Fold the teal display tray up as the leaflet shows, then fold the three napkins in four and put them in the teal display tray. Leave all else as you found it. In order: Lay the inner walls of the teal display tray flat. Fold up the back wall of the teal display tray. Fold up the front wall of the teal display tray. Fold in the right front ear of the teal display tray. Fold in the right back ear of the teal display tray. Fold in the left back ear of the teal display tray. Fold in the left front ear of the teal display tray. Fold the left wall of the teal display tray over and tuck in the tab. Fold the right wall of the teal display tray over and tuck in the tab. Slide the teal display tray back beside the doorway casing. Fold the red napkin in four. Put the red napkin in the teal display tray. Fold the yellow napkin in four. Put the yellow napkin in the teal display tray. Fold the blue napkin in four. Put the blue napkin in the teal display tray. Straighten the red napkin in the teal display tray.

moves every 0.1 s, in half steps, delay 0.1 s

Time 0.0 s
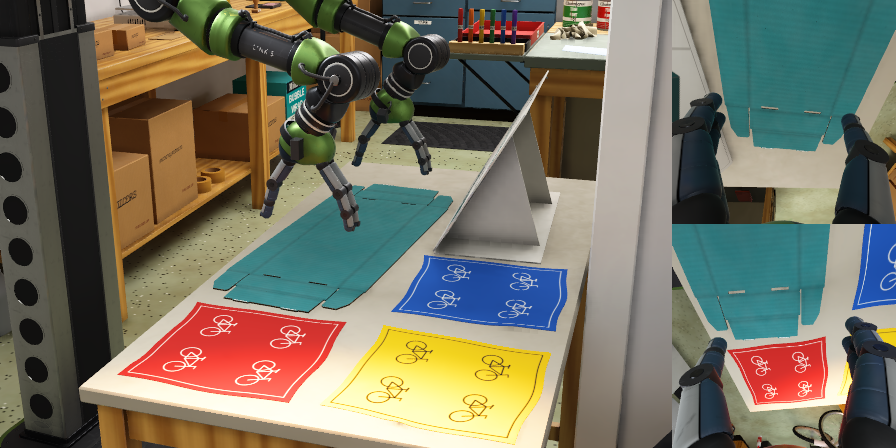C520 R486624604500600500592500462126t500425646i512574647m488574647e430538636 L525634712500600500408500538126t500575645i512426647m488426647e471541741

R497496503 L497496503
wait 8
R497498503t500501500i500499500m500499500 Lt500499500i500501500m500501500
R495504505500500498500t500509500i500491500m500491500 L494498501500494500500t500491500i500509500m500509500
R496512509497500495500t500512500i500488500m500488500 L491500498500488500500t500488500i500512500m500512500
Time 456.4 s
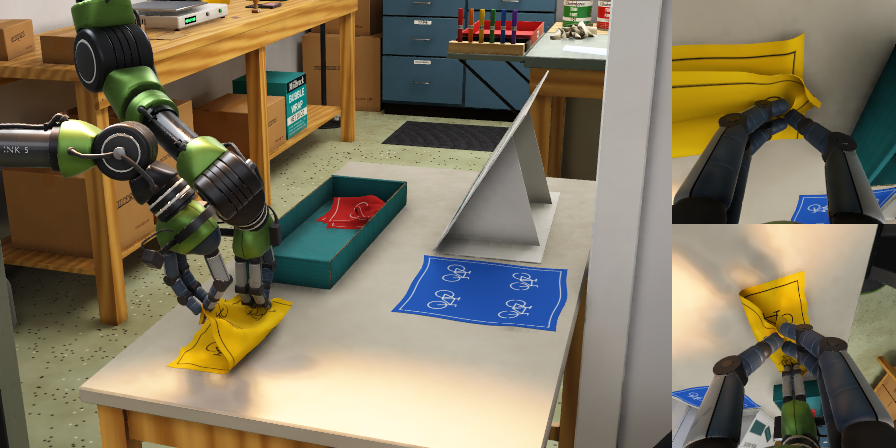C520 R450636550508597521410498543000t500491646i512504648m488504647e344568544 L466654591503599510533490594000t500509645i512496646m488498647e408565629

R524506489500496500500 L497480505475494509500t500494498
R527508491500494500500t500508497 L497478505473494509500
R526514489498492502500 L494482503477494506500
R532518486497490505500 L494486503481492506500
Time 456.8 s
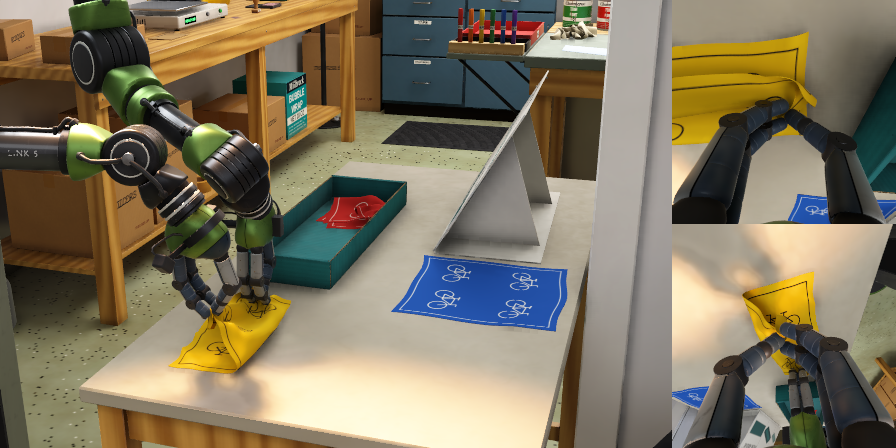C520 R454637549507597522409498541000t500492646i512504647m488501646e348568544 L466652591499600498530503595000t500509645i512497646m488498647e405567634

R534520484497490507500 L492492501485490505500
R530522484495488507500 L492494501487490505500
R510524490496488509500 L490500502490490502500
R485526497494490509500 L489502504496490501500
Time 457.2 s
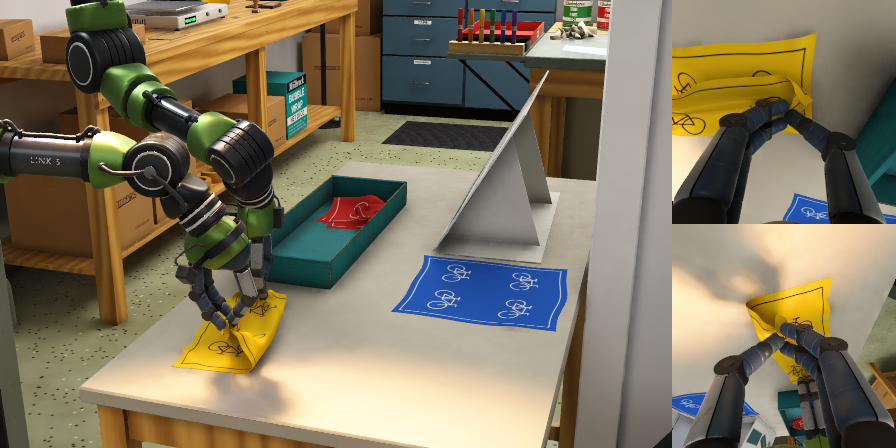C520 R460641546502598520406495534000t500492646i512504647m488501646e358569544 L465650591496599486524514596000t500509645i512497646m488498647e402568639

R468526502492490512500 L487506505498490500500
R462528503492492512500 L486506503500492500500
R468528504492492510500 L488508502
R476528504493494507500 L490510502502498500500
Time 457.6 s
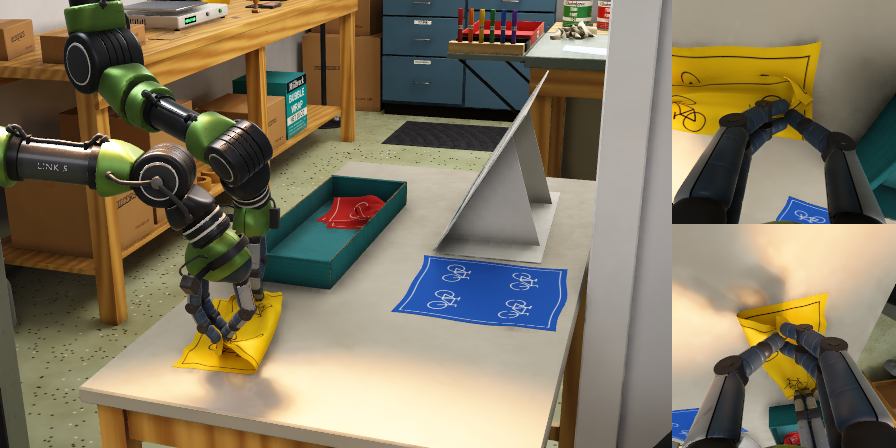C520 R456646546495599516405491529000t500492646i512504647m488501646e358569544 L463651591497599484519516597000t500509645i512497646m488498647e401568639

R482526503493496505500 L494512501504500499500
R482526503493498505500 L496512501504500499500
R482526503493498505500 L496510499504500499500
R483526505493498505500 L494508501504500499500
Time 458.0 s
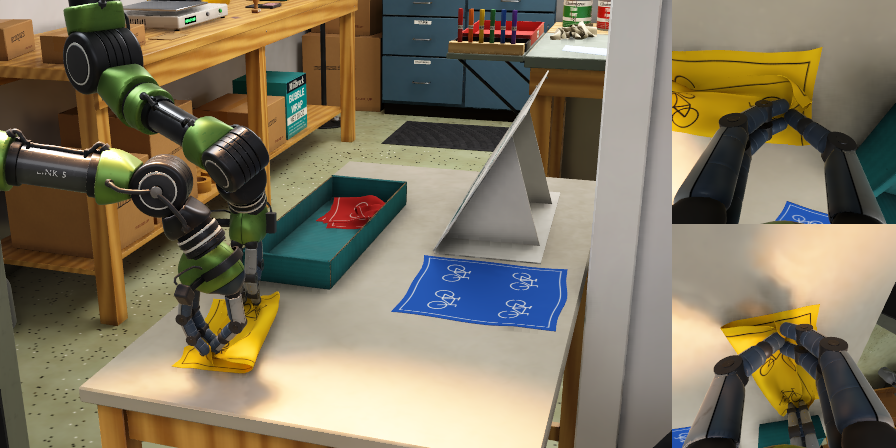C520 R452650546491599512404488527000t500492646i512504647m488501646e358569544 L462653591497599486519514597000t500509645i512497646m488498647e401568639

R486518503
L498502500
R492506499500500502500
R494506501
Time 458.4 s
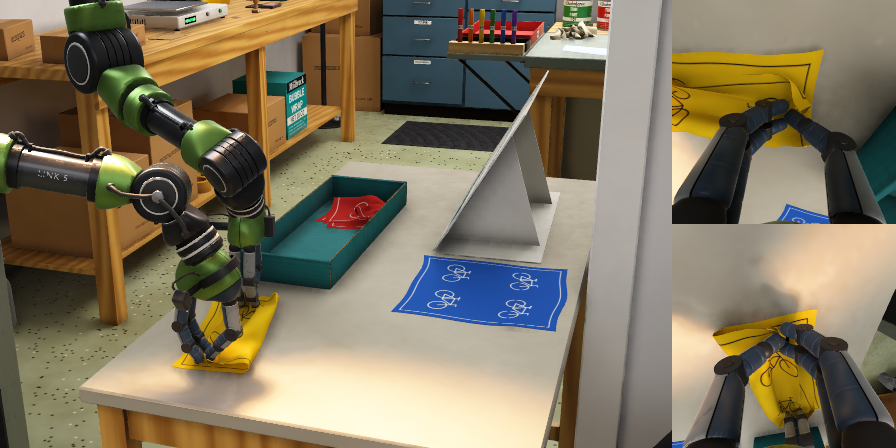C520 R451653547489599509404487527000t500493645i512505648m488501646e358568544 L462654591497599488519512597000t500509645i512497646m488498647e402567638

hold
hold
R494504499t500508497i500491496m500496498
Rt500512494i500488494m500493496
Rt500513494i500487494m500492496
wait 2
Rt500512495i500504500m500504500
hold
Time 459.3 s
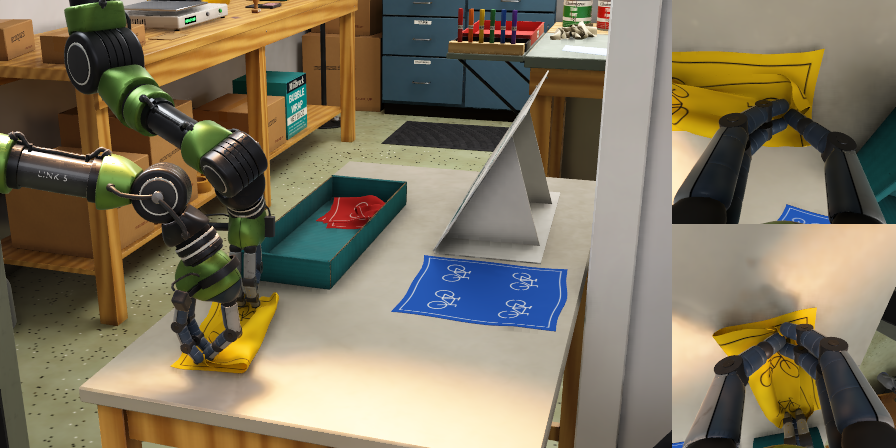C520 R450653547489599509405487526000t500493645i512504647m488500645e358569544 L462654591497599488519512597000t500509645i512497646m488498647e402567638

Ri500510503m500509504
Ri500510503m500509504
Ri500510502m500510503
Ri500510502m500510503
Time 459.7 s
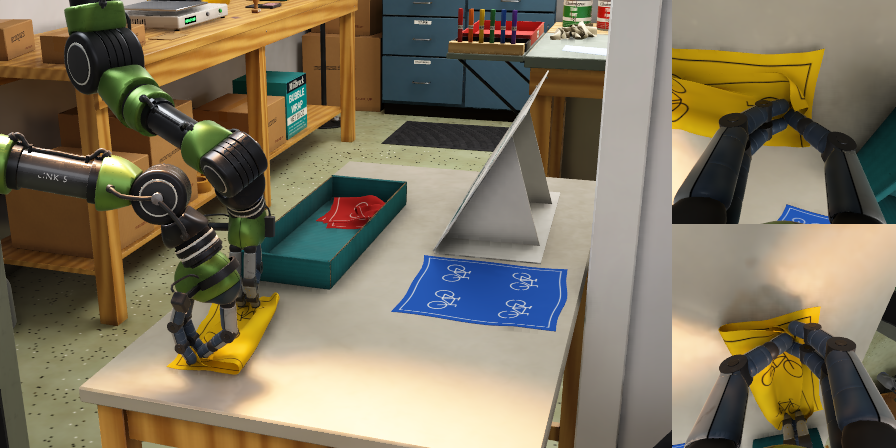C520 R450654547488599509405486527000t500502642i512515650m488509648e358569544 L462654591497599488519512597000t500509645i512497646m488498647e402567638

Ri500510502m500510503
Ri500510501m500510502
Ri500510501m500510502
Ri500510501m500510502
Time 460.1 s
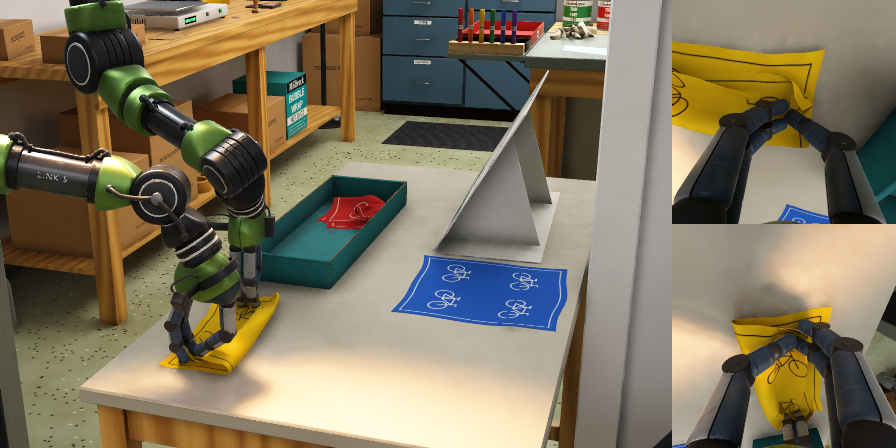C520 R450654547488599509405486527002t500505640i512527652m488521651e358569544 L462654591497599488519512597000t500509645i512497646m488498647e402567638

Ri500510501m500510502
Ri500509500m500509501
Ri500507499m500508500
Ri500506499m500507500
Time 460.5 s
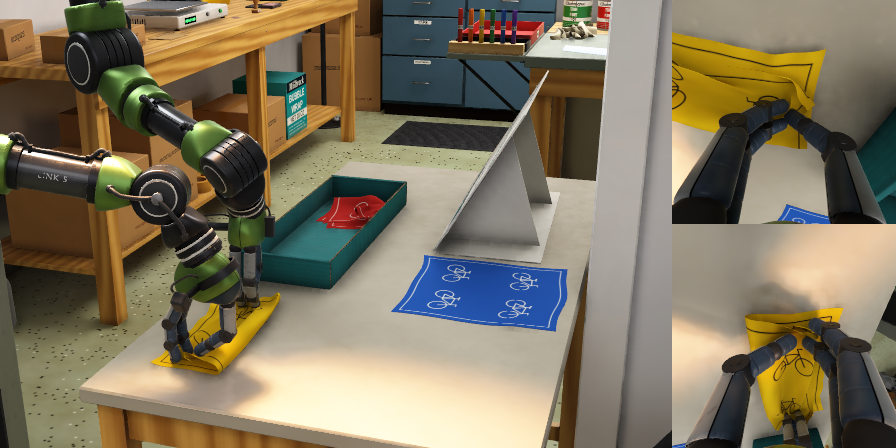C520 R450654547488599509405486527012t500505640i512538653m488530653e358569544 L462654591497599488519512597000t500509645i512497646m488498647e402567638

Ri500507499m500507500
Ri500508499m500507500
Ri500508499m500507499
Ri500507499m500506499
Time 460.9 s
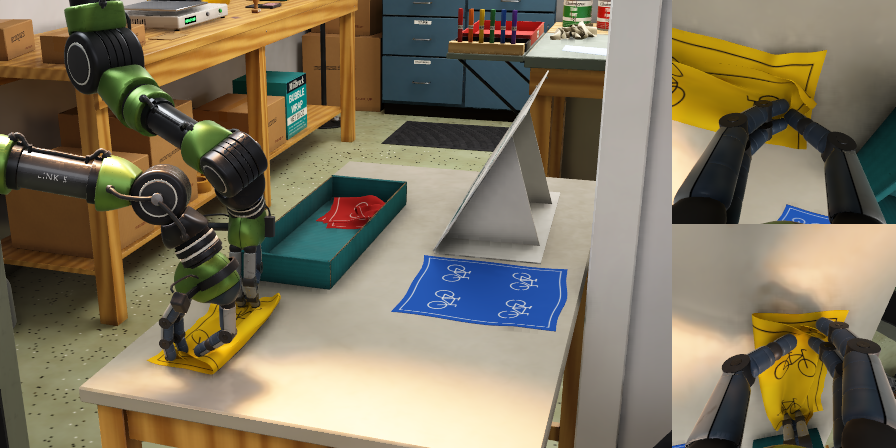C520 R450654546488599509405486527019t500505640i512545652m488537653e358569544 L462654591497599488519512597000t500509645i512497646m488498647e402567638

Ri500507499m500506499
Ri500507498m500507499
Ri500506498m500508499
Ri500506498m500508499
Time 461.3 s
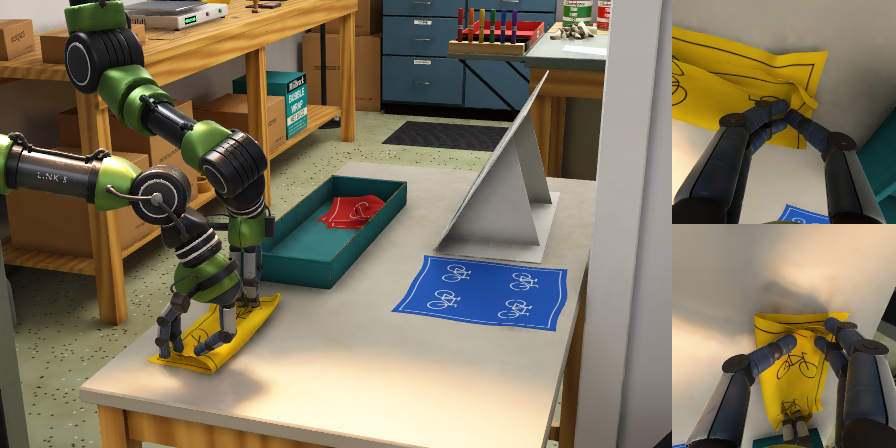C520 R450654546488599509405486527026t500505640i512553651m488543652e358569544 L462654591497599488519512597000t500509645i512497646m488498647e402567638

Ri500507498m500507499
Ri500507498m500507499
Ri500507498m500507498
Rm500506498
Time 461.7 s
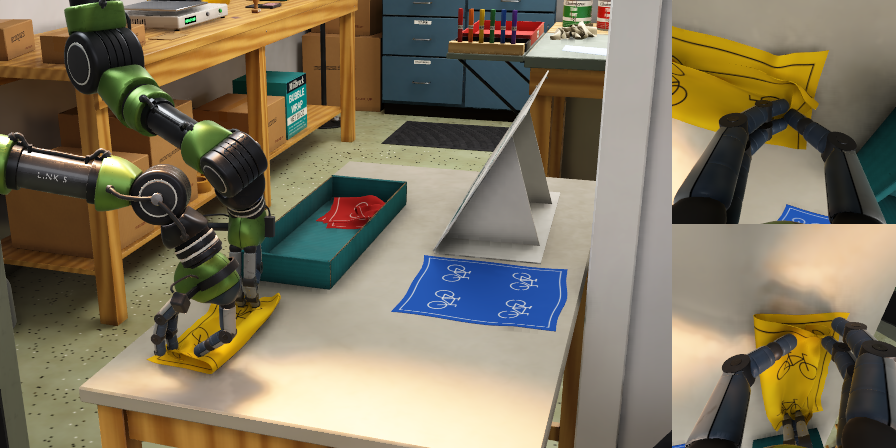C520 R450654546488599509405486527035t500505640i512562648m488553651e358569544 L462654591497599488519512597000t500509645i512497646m488498647e402567638

Rm500506498
Rm500507498
Rm500507498
Rm500506498
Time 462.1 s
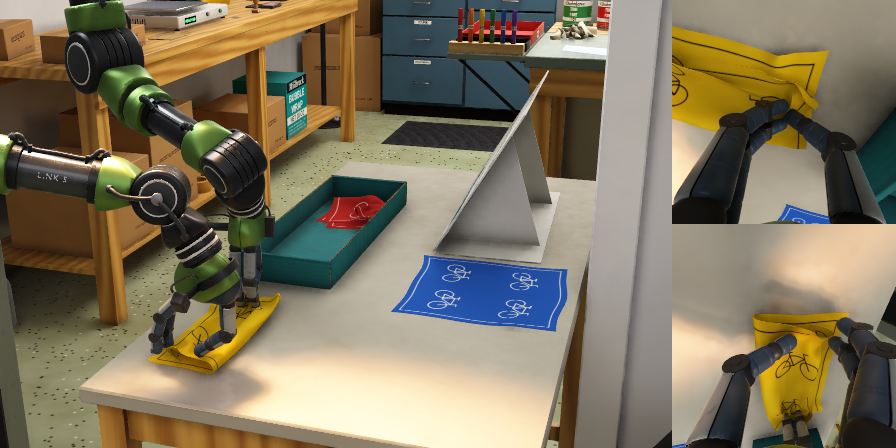C520 R450654546488599509405486527040t500505640i512565647m488559649e358569544 L462654591497599488519512597000t500509645i512497646m488498647e402567638

Lm500505498
R498494500 L498496500t500498498i500500499m500500499
R498490500 L498492502t500506500i500490500m500490500
R498484500 L496490503t500512500i500484500m500483500
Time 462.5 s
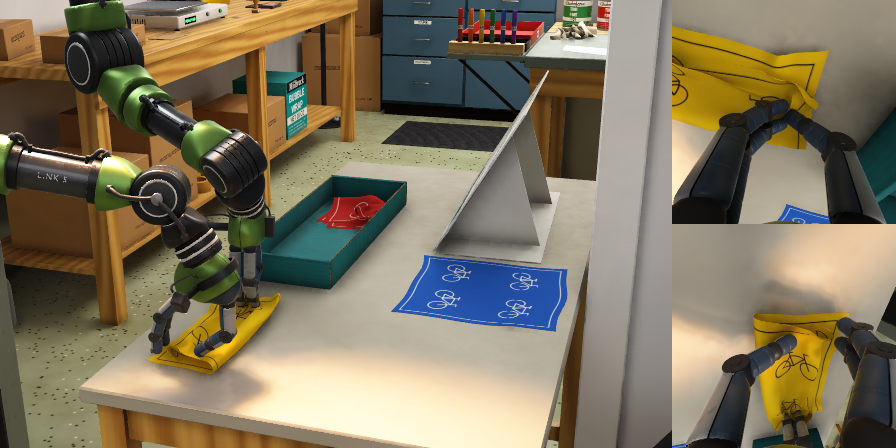C520 R450654546488599509405486527043t500505640i512565647m488565647e358569544 L462654591497599488519512597000t500509645i512496646m488497646e402567638

R498480500 L498490502t500513501i500484501m500483500
R498472498 L498486500
R498468498 L498482500
R498476498 L498484500t500501500
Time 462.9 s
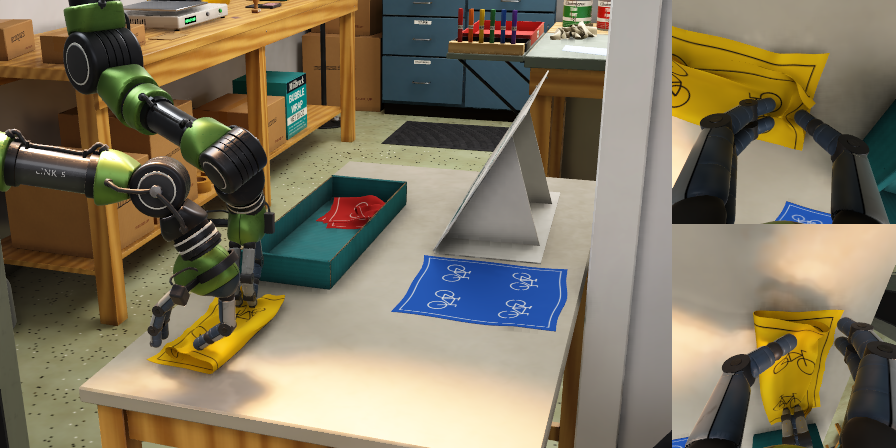C520 R450651546488599509405486527043t500505640i512565647m488565647e357569544 L462652591497599488519512597023t500521645i512481647m488481646e401568639

hold
R498496500
hold
hold
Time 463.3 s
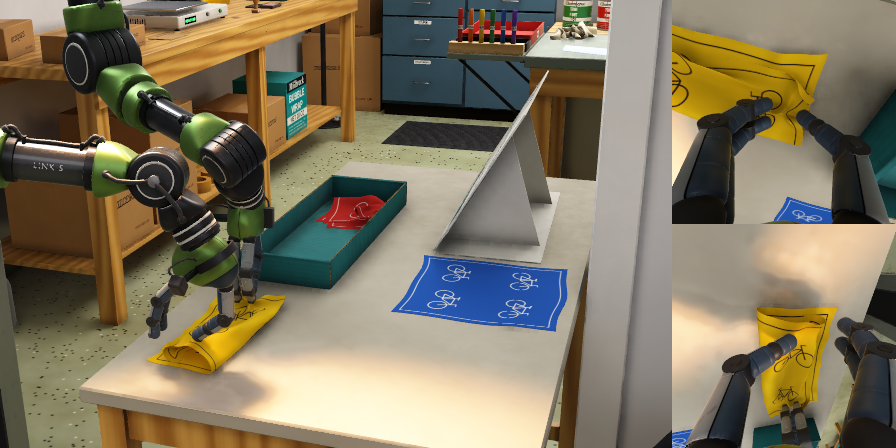C520 R450648546488599509405486527043t500505640i512565647m488565647e356569544 L462650591497599488519512597026t500522645i512479647m488479646e401568639

R496496501t500473506i500493500m500493500 L498488500t500502500i500497500m500497500
R494494501t500470506i500489500m500489500 L498476500
R493492503498500498500t500475504i500489500m500489500 L498460502500508500500t500502500
R491490504i500489500m500489500 L496454503502518498500
R488488502497502496500i500489500m500489500 L493462505502530498500
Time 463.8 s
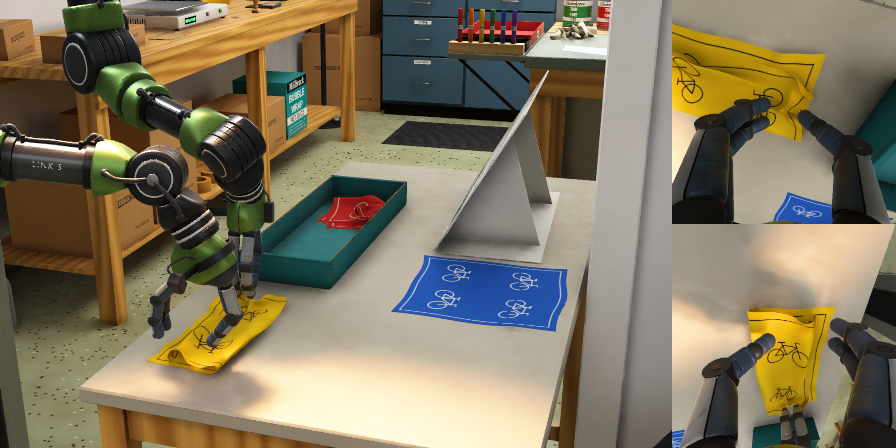C520 R449647546488599509405486527060t500479646i512556647m488556647e355569544 L462647591497599488519512597030t500524645i512477647m488477646e400568640

R488486502i500489500m500489500 L491476506502540498500
R488488502i500489500m500489500 L487486506504546497500
R490488502500502498500i500489500m500488500 L487490506504548497500
R488490500500502498500i500488500m500488500 L487490506504550497500
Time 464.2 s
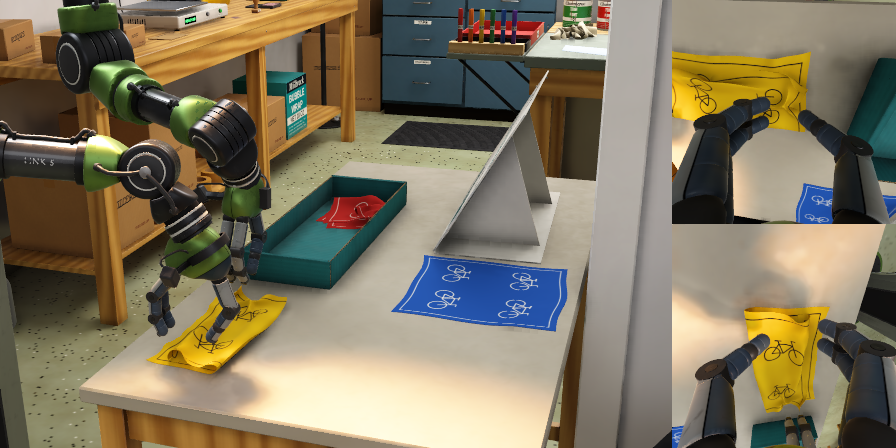C520 R447645547490599508405488528049t500476646i512542647m488542647e352569544 L460642592496599490543510590031t500525645i512477647m488476646e396568644

R488488502497502496500i500488500m500488500 L489492508502550498500
R488488502497502496500i500488500m500488500 L489490506502550498500
R486488503t500502499i500499499m500499499 L487492506502548498500
R486488501500504498500t500506498i500497499m500497499 L487490506504548497500
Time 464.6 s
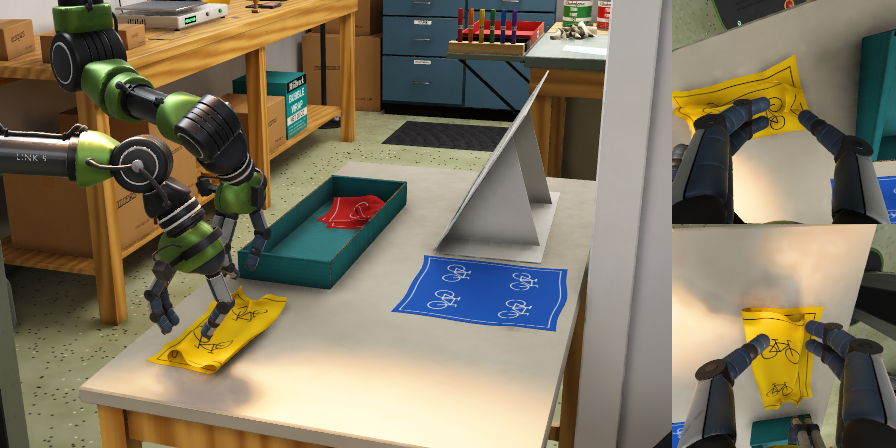C520 R446643547492599507405490529037t500476646i512530647m488529647e349568544 L459640593495600493565509576031t500525645i512477647m488476646e393569647

R486490503497504496500t500501500m500499500 L487492508504548497500
R486492503t500504499i500494499m500494499 L487492506502548498500
R484492503497502496500t500507498i500491499m500491499 L485494507501548496500
R484494503t500510496i500490498m500490498 L485496505501550496500
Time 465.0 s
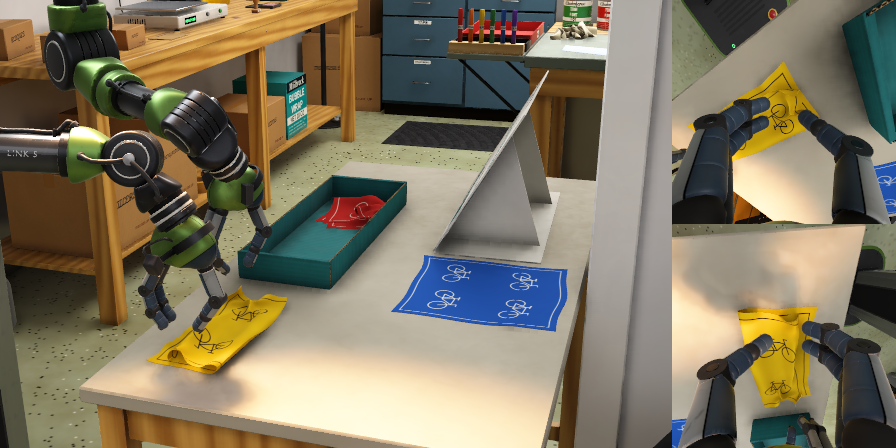C520 R444642547494600506405492531029t500480645i512526646m488525646e345568544 L456639595494600497586507551031t500525645i512477647m488476646e388568653

R485494505497502496500t500494501i500499501m500500501 L485500505501550496500
R485496505497502494500 L488502502501548496500
R483496505495502495500 L488506502499548496500
R483498505495502495500 L488508502499548496500
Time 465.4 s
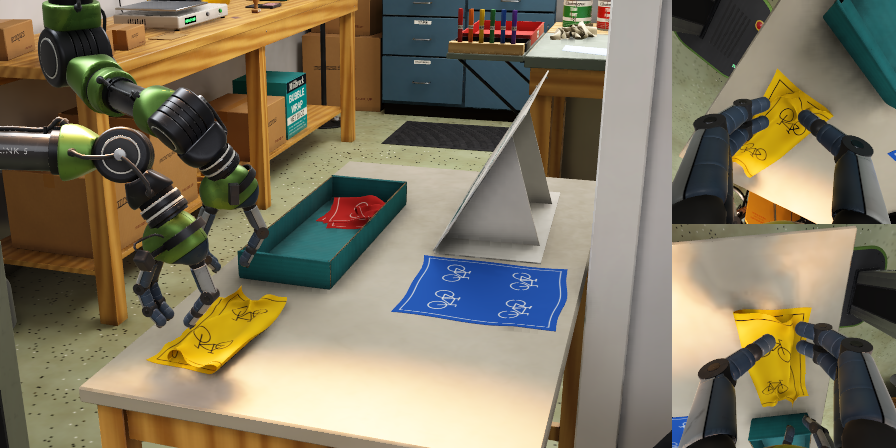C520 R441641547496600505405494532025t500479644i512521646m488522646e343568543 L454639595496600499596504527031t500525645i512477647m488476646e385568656

R483500507495500495500i500501500 L487508505499548496500
R483502507495500497500 L489508504499548494500
R485504507495502497500 L488508502499546494500
R489502504 L490506502499538496500
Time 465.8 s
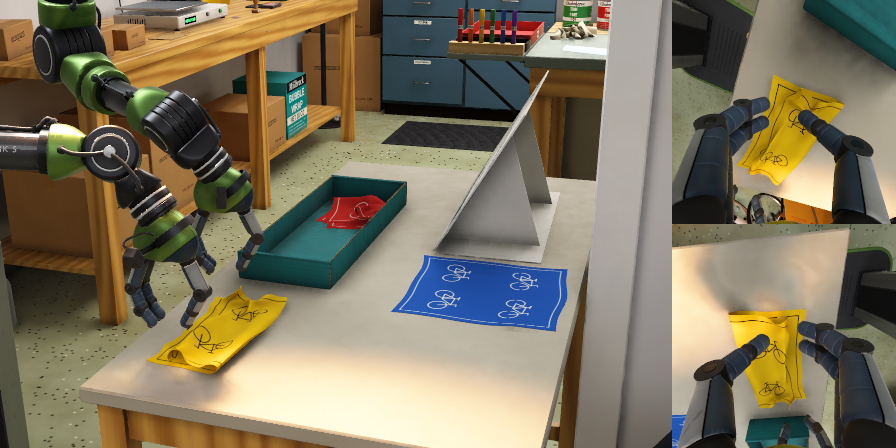C520 R438641548499600501405498533031t500475645i512523647m488523647e339567542 L452641596498600500600502495031t500525645i512477647m488476646e381567661

R490504502497502496500 L492504501500528498500
L496502501500516498500
L498500500500508498500
L498500500
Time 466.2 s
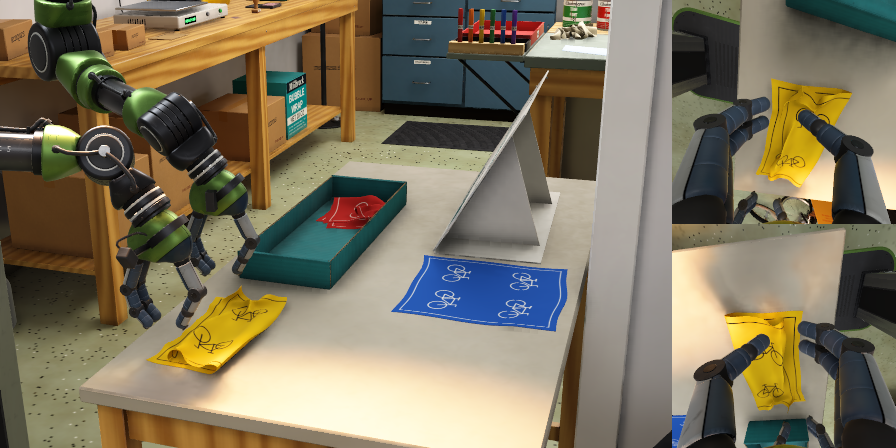C520 R437642548500600500406500534031t500475645i512523647m488523647e337567541 L452641596500600500598500479031t500525645i512477647m488476646e379567663

hold
hold
R508500501 L507500497
R520502498500500502500 L519500492500502502500
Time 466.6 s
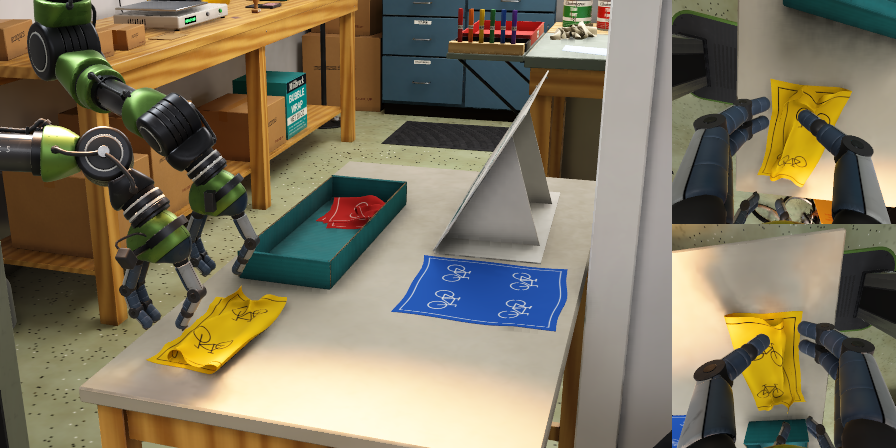C520 R437642548500600500406500534031t500475645i512523647m488523647e338567541 L452642596500600500598500478031t500525645i512477647m488476646e379567663

R535506493 L538502485500504502500
R549508489500502502500 L553506480500506502500
R559510487502504502500 L561510478500506502500
R563512486 L565512478500506502500
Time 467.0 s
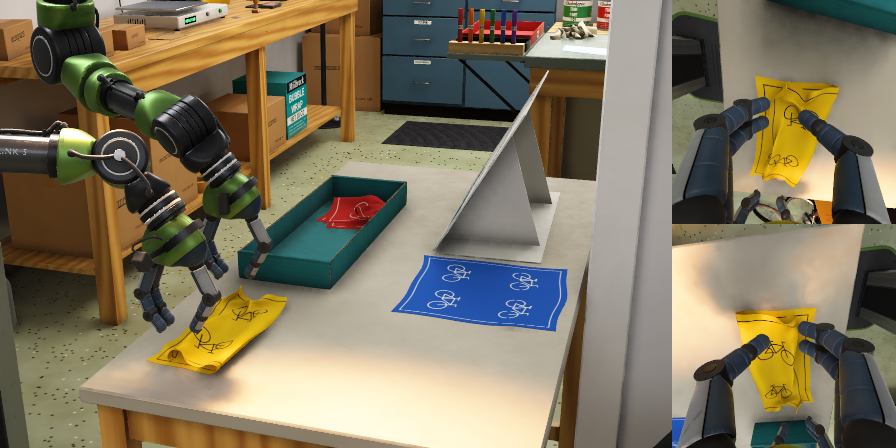C520 R444643547499600500406499534031t500475645i512523647m488523647e343568543 L458642593499600500597501476031t500525645i512477647m488476646e382568659

R559520487500504502500 L561518476500506502500
R551528489500504502500 L555526478500508502500
R539540491 L539538482
R526548495 L524548489
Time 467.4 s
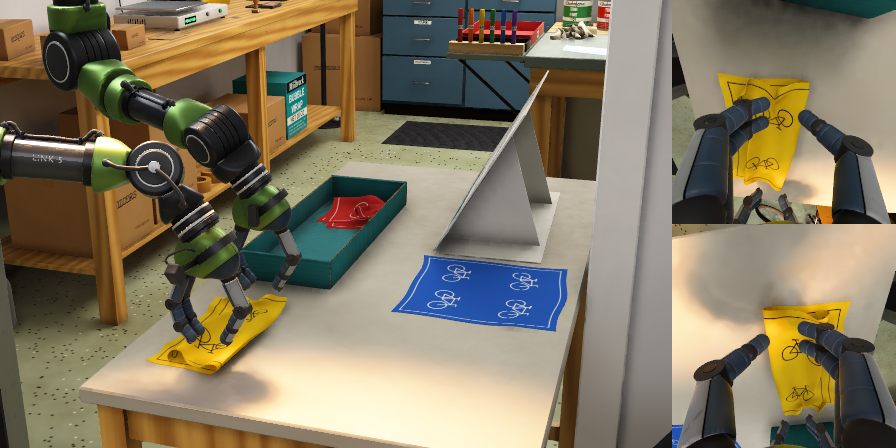C520 R455648545497600501407497536031t500475645i512523647m488523647e356569544 L470647589497600501596503472031t500525645i512477647m488476646e391569649

R512544498 L511548496
R502532502 L504538499
R498518500 L500522500
hold
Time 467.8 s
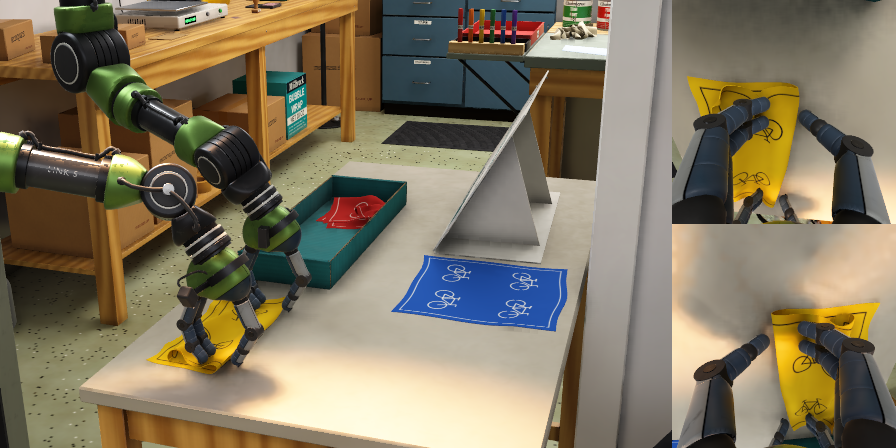C520 R456654545497600501407497537031t500475645i512523647m488523647e360568545 L471654588497600501596503471031t500525645i512477647m488476646e394568646

hold
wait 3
R496502503t500503500i500496500m500496500 Lt500496500i500504500m500503500
R494502503t500504500m500495500 Li500505500m500504500
Ri500495500m500495500 Lt500495500i500505500
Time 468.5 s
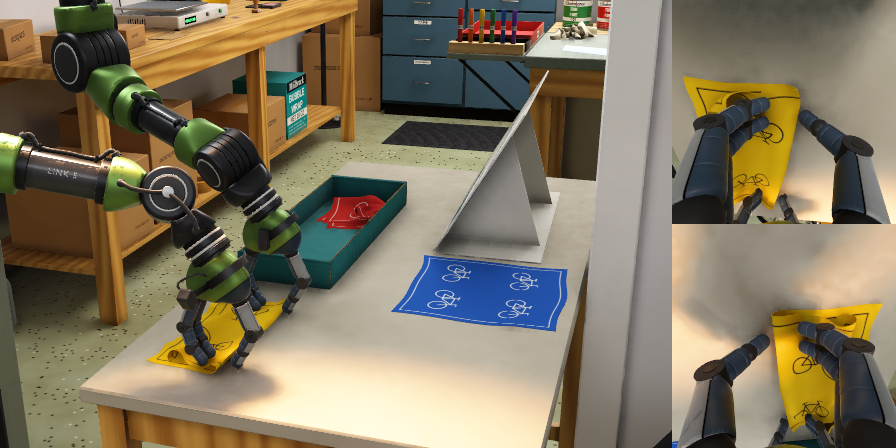C520 R456654545498600501407497537030t500476645i512523646m488523647e360568545 L471654588498600501596503471030t500524645i512477647m488477646e394568646

Rt500504500i500496500m500495500 Lt500495500i500505500m500504500
Rt500504500i500496500m500495500 Lt500495500i500505500m500504500
Ri500496500m500495500 Lt500495500i500505500m500504500
Rt500504500i500496500m500495500 Lt500495500i500505500m500504500
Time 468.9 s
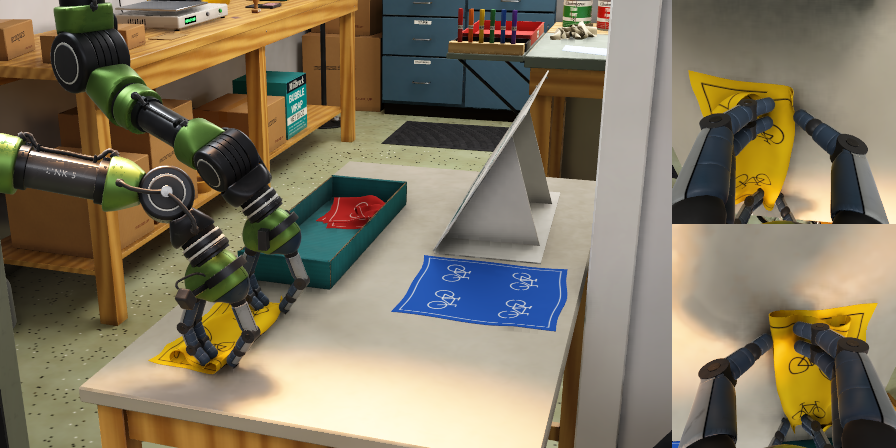C520 R456655545498600501407497537019t500481645i512517646m488517647e360568545 L471654588498600501596502471018t500518645i512483647m488482646e394568646

Rt500504500i500496500m500495500 Lt500495500i500505500m500504500
Ri500496500m500495500 Lt500495500i500505500m500504500
Rt500504500i500496500m500495500 Lt500495500i500505500m500504500
Rt500504500i500496500m500495500 Lt500495500i500505500m500504500
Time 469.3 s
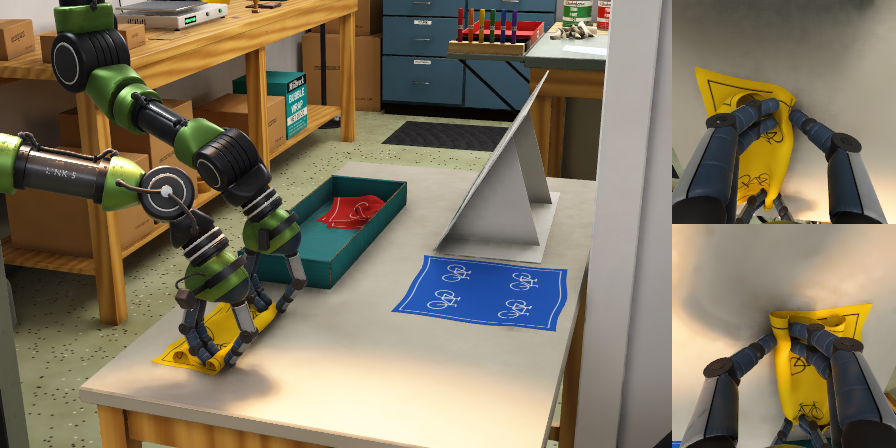C520 R456654545498600501407497537012t500484645i512513646m488513647e360568545 L471654588498600501596503472009t500513646i512487647m488486646e394568646

Rt500504500i500496500m500495500 Lt500495500i500505500m500504500
Rt500505500i500496500m500494500 Lt500494500i500505500m500504500
Rt500501500i500495500m500494500 Lt500494500i500505500m500504500
Ri500495500m500498499 Lt500494500i500505500m500504500
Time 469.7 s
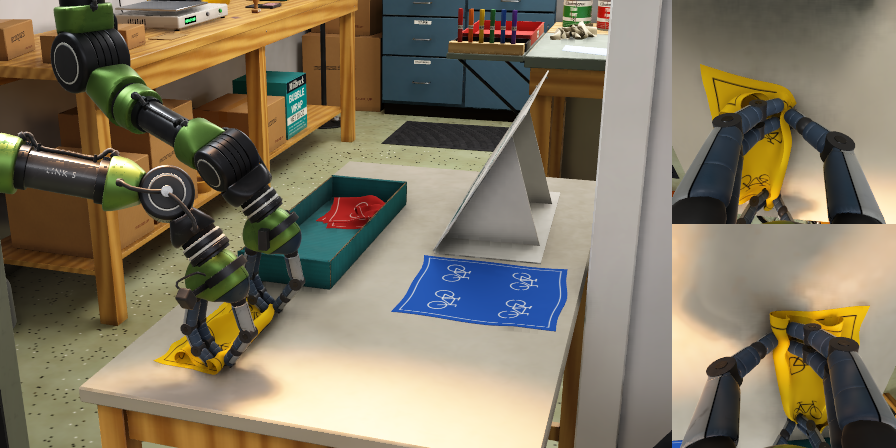C520 R456654545498600501407498537008t500486646i512511647m488510647e360568545 L471654588498600501596503472000t500508646i512492647m488490646e394568646

Ri500494500 Lt500494499i500506500m500505500
Ri500493499 Lt500497499i500504499m500505500
R498504500t500504499i500498499m500497499 Li500502499m500506500
Rt500507497i500496498m500495498 Lm500507499
Rt500510496i500494497m500492497 Lt500494497i500505498m500503498
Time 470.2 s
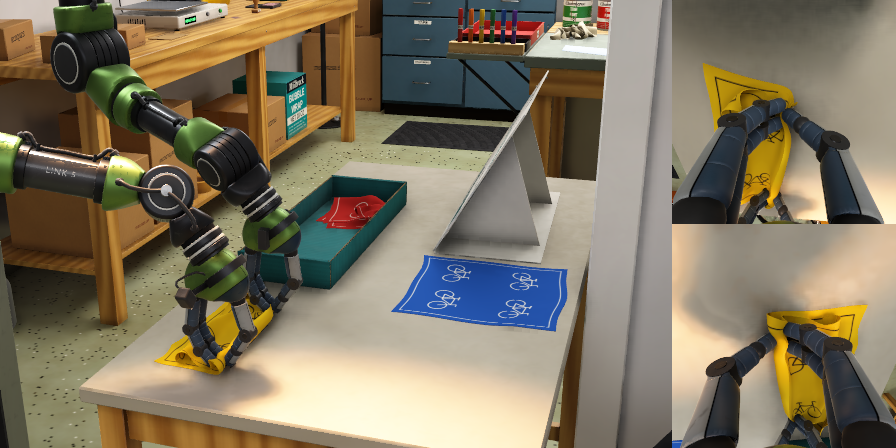C520 R456654545498600501407497537007t500484646i512507647m488509647e360568545 L471654588498600501596502472000t500506647i512493648m488493648e394568646

Rt500510496 Lt500491496i500507497m500505497
Lt500488494i500509496m500507496
Lt500489495
hold
R496500501 L496500501
R496492501 L496492501
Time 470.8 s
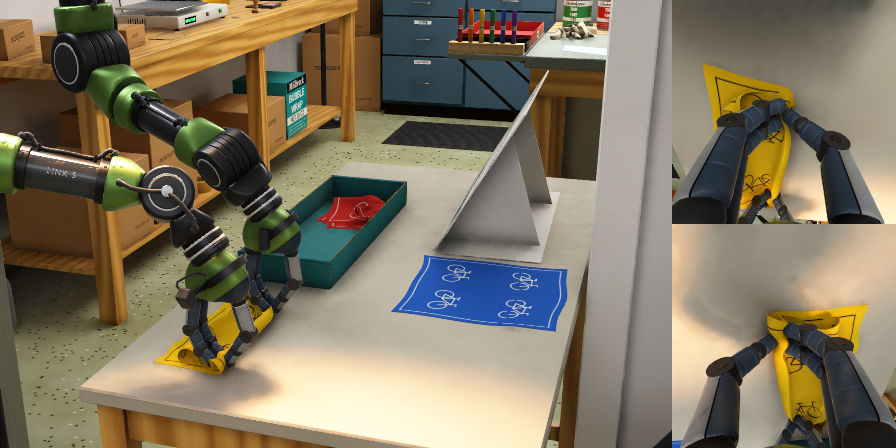C520 R456654545498600501407497537003t500486645i512507646m488506646e360568545 L471654588498600501596503471000t500506646i512494647m488493647e394569646

R494480501500498498500 L493480503500504498500
R491458504499496496500 L489458504499506496500
R485440507497494496500 L485440507499508496500
R479428508497494496500 L481428508499508496500
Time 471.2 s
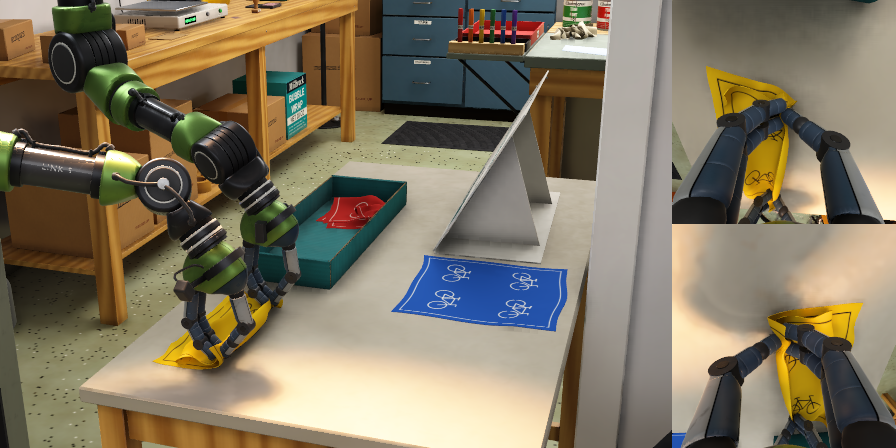C520 R455650545499600501406499535000t500490644i512504645m488506646e358569544 L471650588499600500595501469000t500505646i512494647m488493647e393569647

R478426510 L476426511
R474430511 L470428512
R469432510 L468430514
R463432511 L464432517
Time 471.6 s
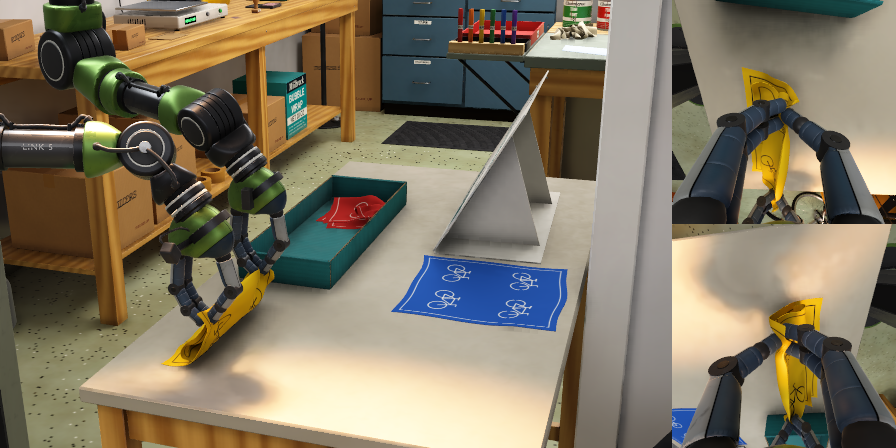C520 R451636547500600500406500533000t500490644i512504645m488506646e349568543 L466636590500600500594500467000t500505646i512494647m488493647e386568654

R457434512 L461434518
R454436517 L455436519
R450442517 L449442522
R444450518 L443450523
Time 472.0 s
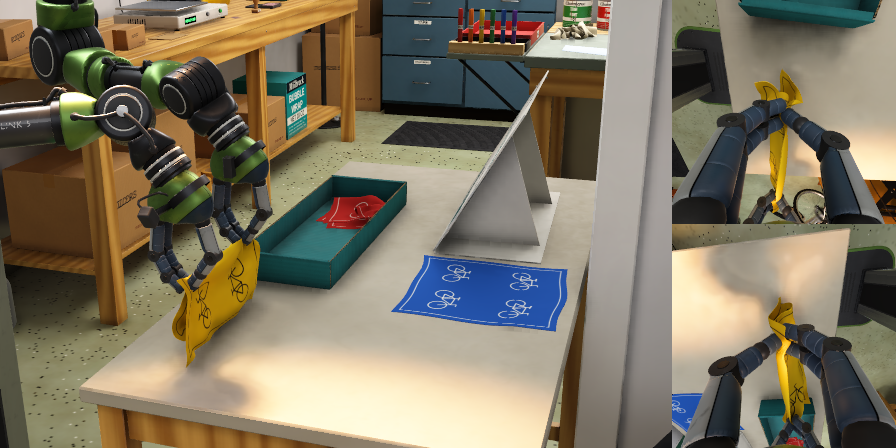C520 R444627549500600500406500533000t500490644i512504645m488506646e343568542 L460626593500600500594500467000t500505646i512494647m488493647e382568658

R441456521 L441458523
R448468518 L451468519
R460478514 L462476515
R477490506 L479488510
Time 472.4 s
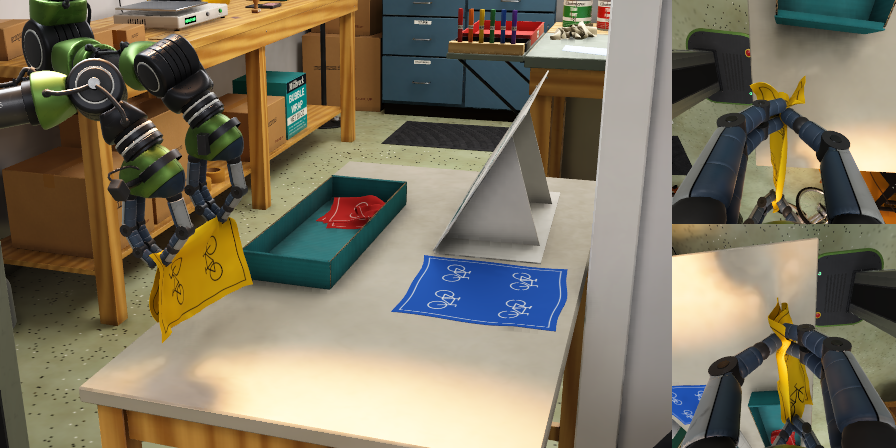C520 R435619552500600500406501533000t500490644i512504645m488506646e335566540 L450619596500600500594500467000t500505646i512494647m488493647e376566665

hold
R496500501 L498500502
hold
hold
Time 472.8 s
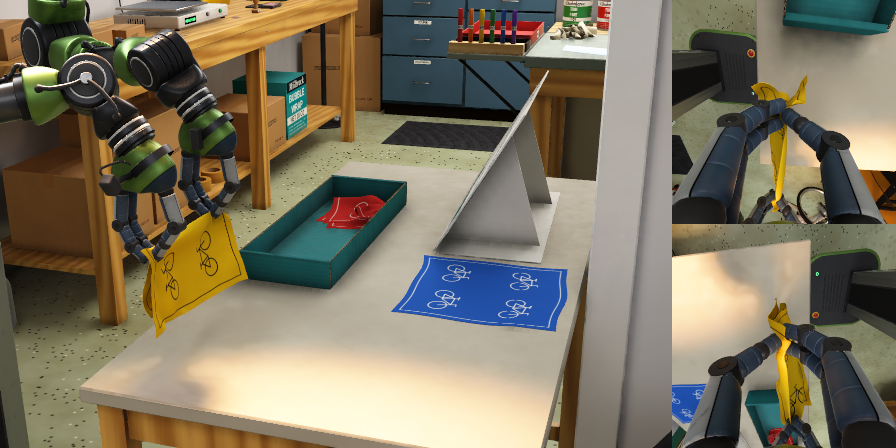C520 R433618553500600500406500533000t500490644i512504645m488506646e333566539 L449618597500600500594500466000t500505646i512494647m488493647e375565667

hold
hold
hold
hold
hold
